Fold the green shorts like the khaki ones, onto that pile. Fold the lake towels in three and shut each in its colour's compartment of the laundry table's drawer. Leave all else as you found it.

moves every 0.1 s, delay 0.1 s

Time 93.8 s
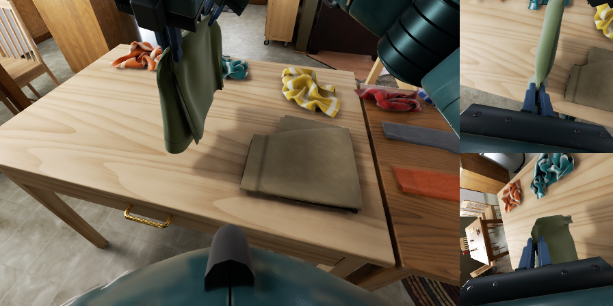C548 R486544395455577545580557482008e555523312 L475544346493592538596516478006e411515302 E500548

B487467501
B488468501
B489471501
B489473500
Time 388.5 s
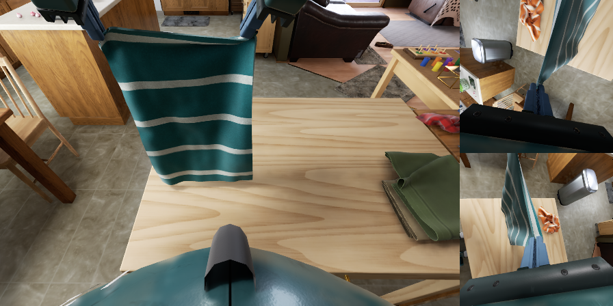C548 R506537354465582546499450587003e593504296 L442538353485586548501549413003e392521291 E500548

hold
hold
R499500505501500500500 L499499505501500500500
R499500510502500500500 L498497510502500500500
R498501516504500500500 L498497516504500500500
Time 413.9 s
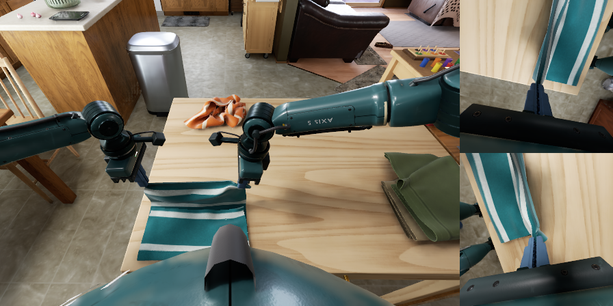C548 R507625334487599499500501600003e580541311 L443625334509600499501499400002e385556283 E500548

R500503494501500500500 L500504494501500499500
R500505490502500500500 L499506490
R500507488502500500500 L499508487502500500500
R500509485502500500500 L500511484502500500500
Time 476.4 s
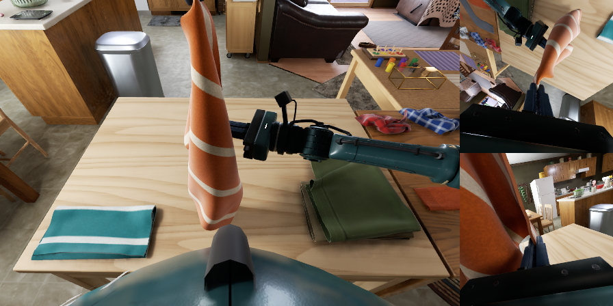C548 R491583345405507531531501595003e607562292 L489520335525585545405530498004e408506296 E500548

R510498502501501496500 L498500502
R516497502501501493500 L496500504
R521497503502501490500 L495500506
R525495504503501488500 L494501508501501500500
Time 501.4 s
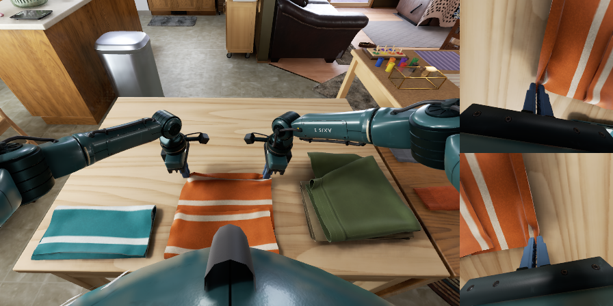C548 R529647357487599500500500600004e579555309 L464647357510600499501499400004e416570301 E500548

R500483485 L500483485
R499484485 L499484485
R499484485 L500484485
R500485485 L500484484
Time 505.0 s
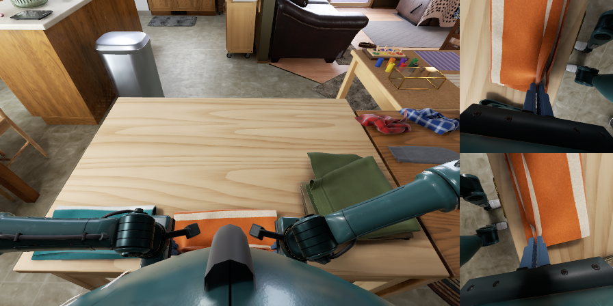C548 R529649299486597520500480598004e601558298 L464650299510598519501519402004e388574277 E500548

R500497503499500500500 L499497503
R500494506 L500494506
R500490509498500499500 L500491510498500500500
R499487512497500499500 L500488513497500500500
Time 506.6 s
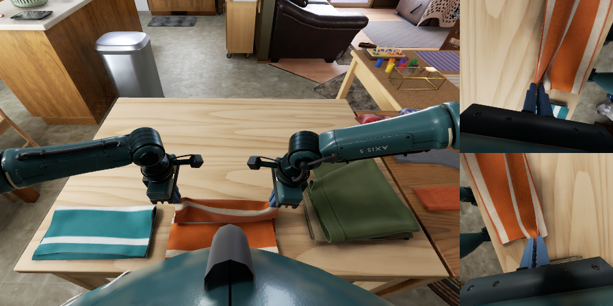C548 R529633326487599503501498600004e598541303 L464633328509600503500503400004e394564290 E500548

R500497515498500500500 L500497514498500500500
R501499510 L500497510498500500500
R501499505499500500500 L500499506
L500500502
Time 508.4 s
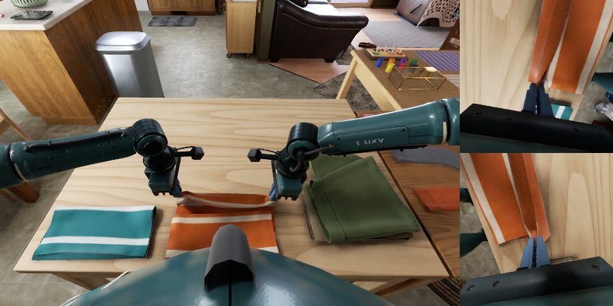C548 R529633328487599502501498600004e598541303 L464633331509600502500502400004e396564291 E500548

R500507482503500500500e504499498 L499507483503500500500
R500507482503500500500 L500508483503500501500
R499507484504499500500 L500508484503500500500
R500508483504500500500 L500508485504500500500
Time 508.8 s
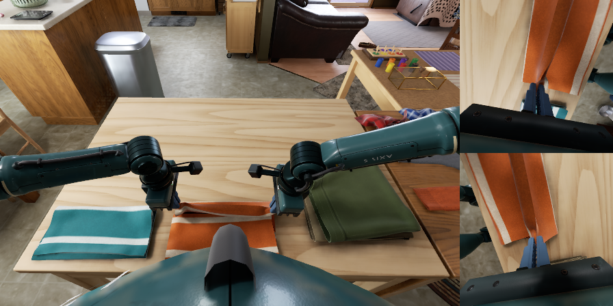C548 R529636321486599507501493600004e599542302 L464636323509599507500507400004e393566288 E500548

R500508483504500500500 L499508484504500500500e495502494
R500509483504500500500 L500509484504500500500
R500509484504500500500 L500509486504500500500
R501509484504500500500 L500510485504500500500
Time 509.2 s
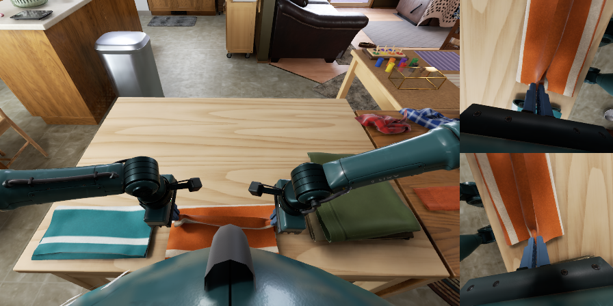C548 R529639314486598513501487599004e600545301 L464639317509599513500513401004e391567285 E500548

R501509486504500500500 L499509486504500500500
R500508488504500499500 L499508489504500500500
R500506492503500499500 L500506491503500500500
R500504494502500500500 L500504494
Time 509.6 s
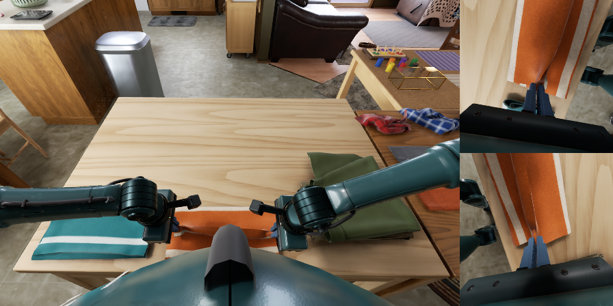C548 R529643307486597519501481598004e601551300 L464643311509598518500518402004e389570281 E500548

L500503497501500500500
R500501499 L500501499
hold
hold
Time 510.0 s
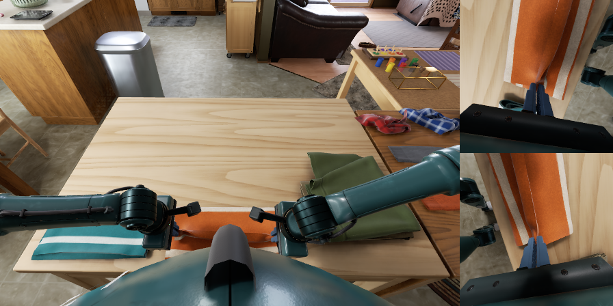C548 R529644306486597521501479598004e601552299 L464645309509598520500520402004e389571280 E500548

R500502499499500500500 L499502499499500500500
R500504498 L500504498
R500505497498500500500 L500504497498500500500
R500505497498500500506 L501504497498500500506
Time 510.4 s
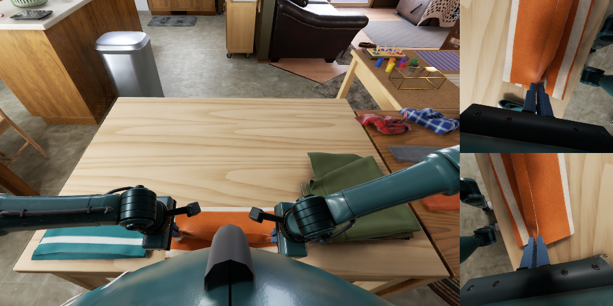C548 R529645305486597520501480598004e601553299 L464645309509598519500519402004e389571280 E500548

R500505497498500500500e497500502 L501504497
R500504497498500500506 L501504496498500500504
R500502496498500500500 L500502494
R500501494498500500500 L500501492498500500500
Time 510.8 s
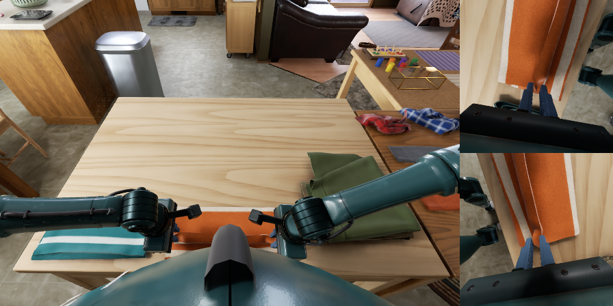C548 R529647304486598517501483599014e600553300 L464647307509598517500517401014e389571280 E500548

R500500492498500500500 L500500491497500500500
R500500492497500500500e503504497 L500500492497500500500
R500500493497500500500e505506495 L500500493497500500500
R500500494497500500500e505506495 L500500492497500500500
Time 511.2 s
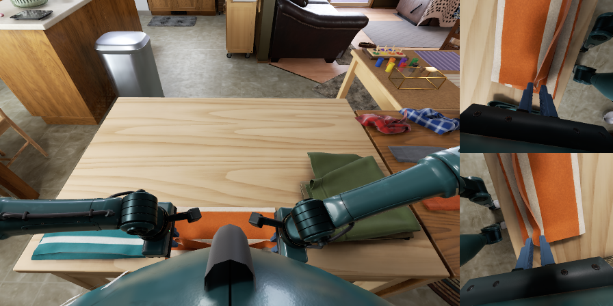C548 R529647301486598513501487599014e601554299 L464647304509599513500513401014e389572280 E500548

R500500493 L500500492498500500500
R500500493498500500500 L500500491498500500500
R500499493 L500500492498500500500
R500499494499500500500 L500500492
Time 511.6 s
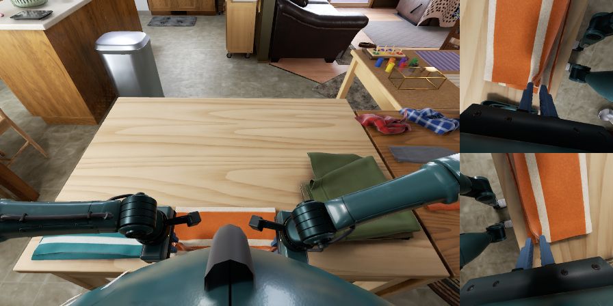C548 R529647298486599510501490600014e602556298 L464647300509599509500509400014e389572279 E500548

R500500493498500500500 L500499491499500500500
R500500493 L500498491498500500500
R500499493499500500500 L500499492
R500497493499500500500 L500498492499500500500
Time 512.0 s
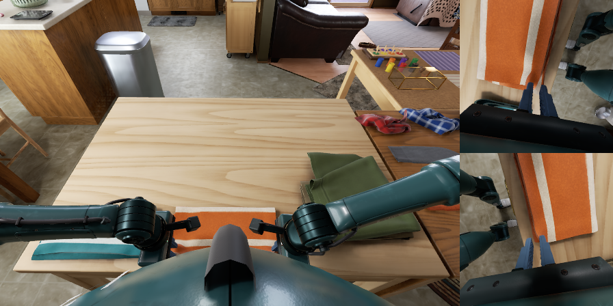C548 R529647295486599508501492600014e602556297 L464647297509599507500507400014e388572278 E500548

R500492495 L500493494
R500487498 L500487497
R500485499 L500484498
R500484499 L500484498
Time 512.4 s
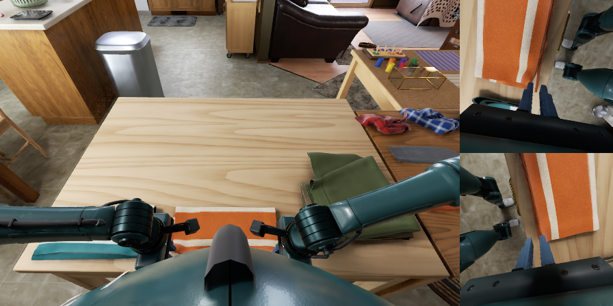C548 R529643293486599507501493600014e603555297 L464644294510599506500506400014e387571278 E500548

R500484499 L500484499
R500485499 L500485498
R500491499 L500491499
hold
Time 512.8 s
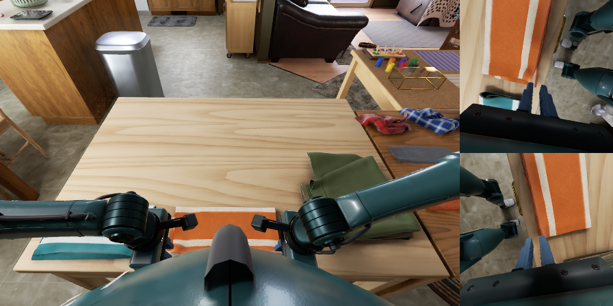C548 R529637293486599507501493600014e605551297 L464637293509599506500506400014e386569278 E500548

L500500500
hold
hold
B498498500
B494494500
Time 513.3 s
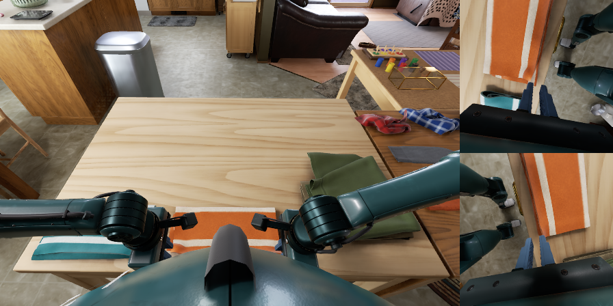C548 R529636293486599507501493600014e605551297 L464636293509599506500506400014e386568278 E500548

R500500500 B489489500
Re499497502 B485485499
B481481499
B477477500
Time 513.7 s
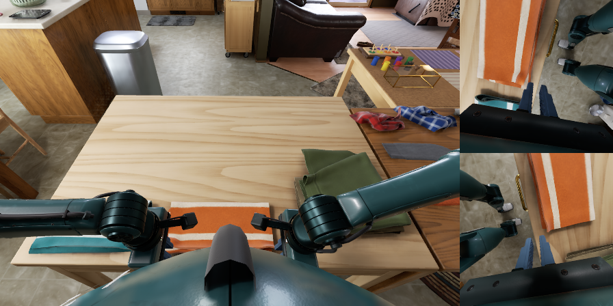C548 R529636293486599507501493600014e604551298 L464636293509599506500506400014e385568279 E500548

B474473500
B471470500
B469468499
B466466499
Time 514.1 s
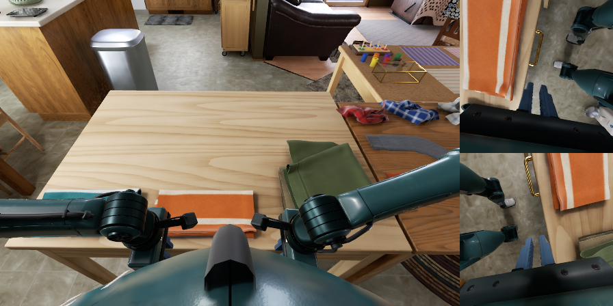C548 R529636293486599507501493600014e603550299 L464636293509599506500506400014e384568280 E500548

B464464499
B463463500
B463462500
B463462499
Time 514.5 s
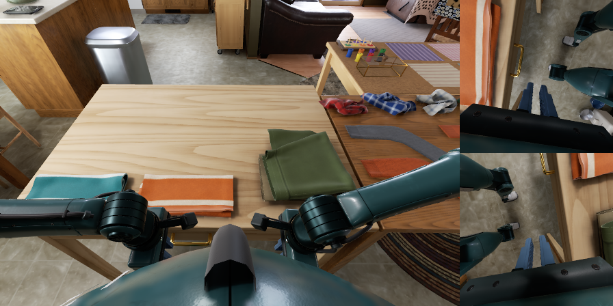C548 R529636293486599507501493600014e603550299 L464636293509599506500506400014e384568280 E500548

B463462499
B464463499
B465465500
B467467500
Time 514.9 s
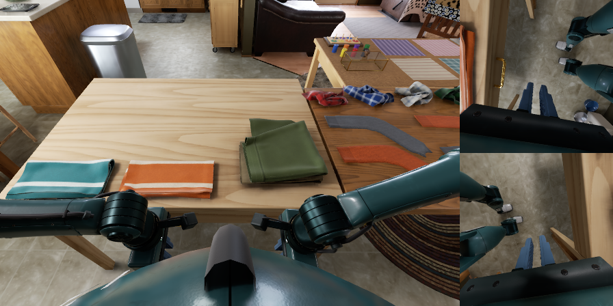C548 R529636293486599507501493600014e603550299 L464636293509599506500506400014e384568280 E500548

B470469499
B472471499
B476475500
B479479500
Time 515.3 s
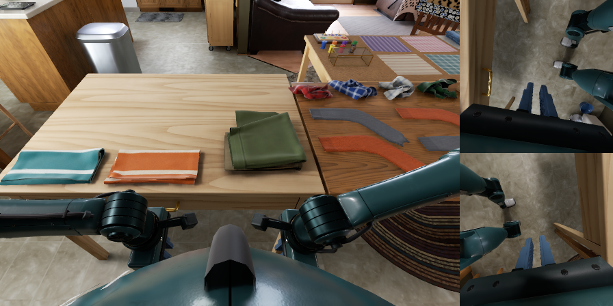C548 R529636293486599507501493600014e603550299 L464636293509599506500506400014e384568280 E500548

B483483499
B487487499
B491491500
B496495500
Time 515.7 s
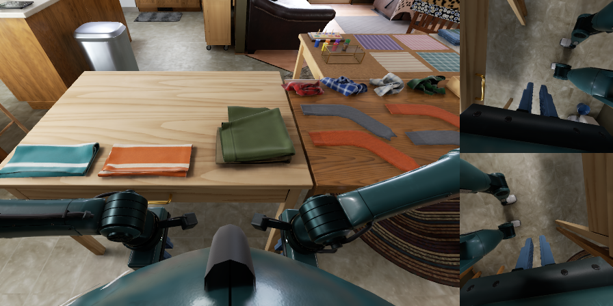C548 R529636293486599507501493600014e604550298 L464636293509599506500506400014e385568279 E500548

hold
hold
hold
hold
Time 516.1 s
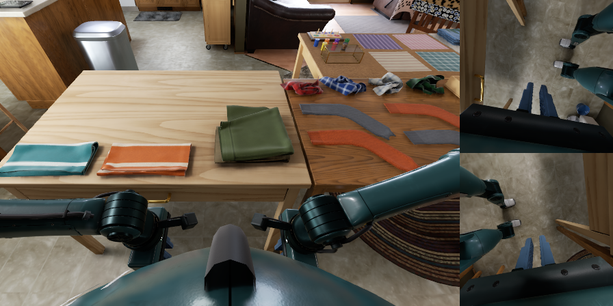C548 R529636293486599507501493600014e605550297 L464636293509599506500506400014e386568278 E500548

L500500501500500500518
L497500505502500500500
L492500510504500500500
L487501515506500501500
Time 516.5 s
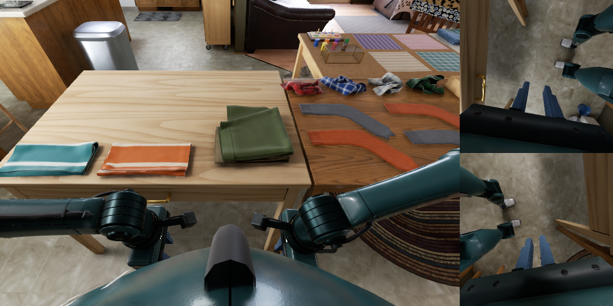C548 R529636293486599507501493600014e605550297 L463636295509599508500508400032e386568278 E500548

L483503520509499501500
L480505524511499501500
L479506527512500501500
L479507528512500501500
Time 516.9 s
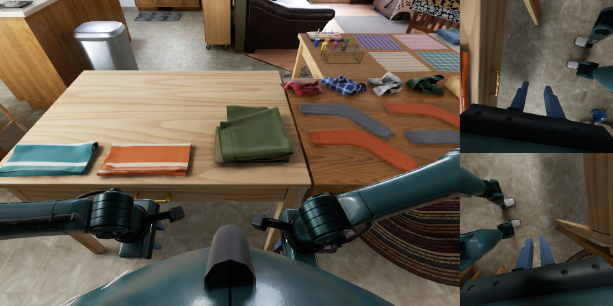C548 R529636293486599507501493600014e605550297 L456638304508597522501522402032e382566274 E500548

L478509527512499502500
L480510526512499502500
L482510525513499501500
L483511524513499501500
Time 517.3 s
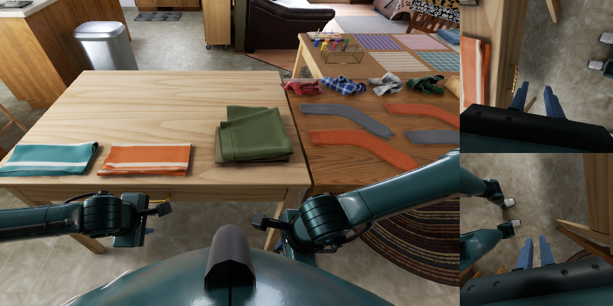C548 R529636293486599507501493600014e605550297 L447641316505592539501539408032e379565269 E500548

L483513523512500501500
L484514522512500501500
L486514520512499501500
L487516519511499501500
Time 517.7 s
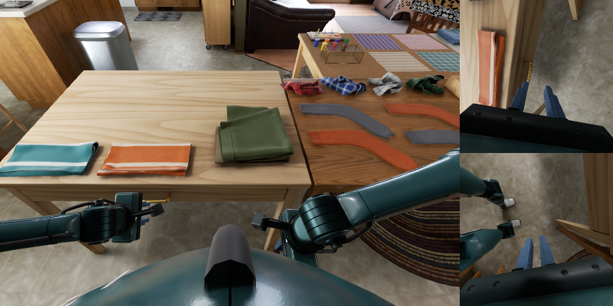C548 R529636293486599507501493600014e605550297 L439647325503584555501555416032e378567266 E500548

L487519519511499501500
L488522518511499500500
L489524517511500500500e508515500
L489526517511500501500
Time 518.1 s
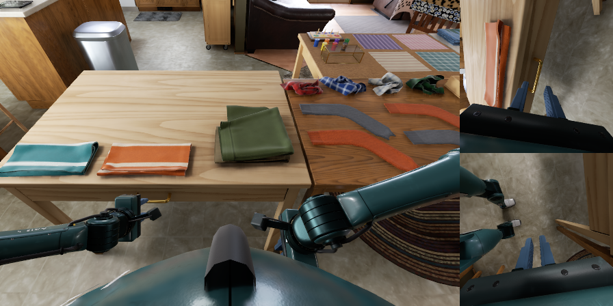C548 R529636293486599507501493600014e605550297 L434656333502574568501568426032e380572264 E500548

L490526517511499501500
L492525514510499500500
L494522511508499500500
L496518507506499501500
